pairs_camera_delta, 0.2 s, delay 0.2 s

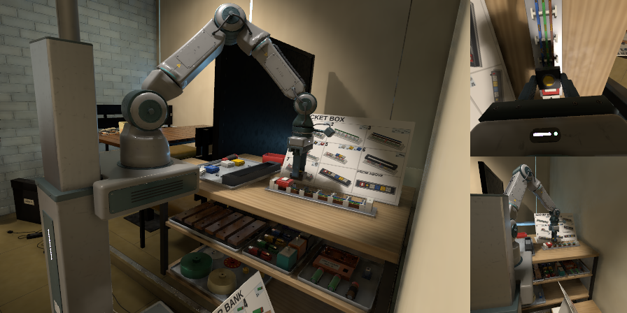R 214 51 906, -5 97 22, -53 16 -83, 48. Base. Camera 323, 5 -97 -22

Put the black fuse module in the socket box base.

position x=+2 y=+7 z=+0 rotation rx=-0.1 ry=+1.1 rz=+0.2 grip=-10
